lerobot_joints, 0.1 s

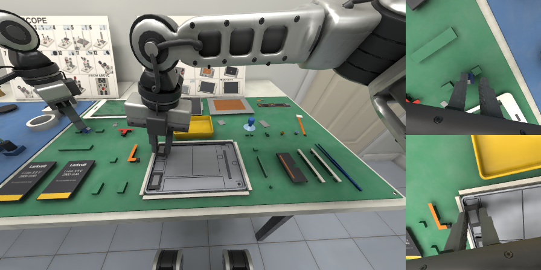R joints 111 5 -92 96 -69 77 -93, 346 98 26, 0 19 -98, 5 -98 -19, 20. L joints 130 62 -123 96 108 -92 166, 438 356 30, 0 -1 -100, 67 74 0, 19. Torso joints 163. Base. Head 0 41. Camera 124 0 260, 75 0 -66, 0 -100 0
{"right_j1.pos": 110.8, "right_j2.pos": 5.2, "right_j3.pos": -92.4, "right_j4.pos": 96.4, "right_j5.pos": -69.3, "right_j6.pos": 76.5, "right_j7.pos": -92.8, "right_grip.pos": 18, "left_j1.pos": 129.8, "left_j2.pos": 62.2, "left_j3.pos": -122.6, "left_j4.pos": 95.6, "left_j5.pos": 107.8, "left_j6.pos": -91.6, "left_j7.pos": 166.4, "left_grip.pos": 17, "t1.pos": 163.1, "forward.pos": 0.0, "left.pos": 0.0, "turn_left.pos": 0.0, "pan.pos": 0.0, "tilt.pos": 41.4}

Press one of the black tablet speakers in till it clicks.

{"right_j1.pos": 110.2, "right_j2.pos": 4.9, "right_j3.pos": -92.9, "right_j4.pos": 95.7, "right_j5.pos": -69.4, "right_j6.pos": 76.3, "right_j7.pos": -92.4, "right_grip.pos": 16, "left_j1.pos": 129.8, "left_j2.pos": 62.2, "left_j3.pos": -122.6, "left_j4.pos": 95.7, "left_j5.pos": 107.8, "left_j6.pos": -91.5, "left_j7.pos": 166.4, "left_grip.pos": 17, "t1.pos": 163.1, "forward.pos": -0.1, "left.pos": 0.0, "turn_left.pos": 0.0, "pan.pos": 0.0, "tilt.pos": 41.3}
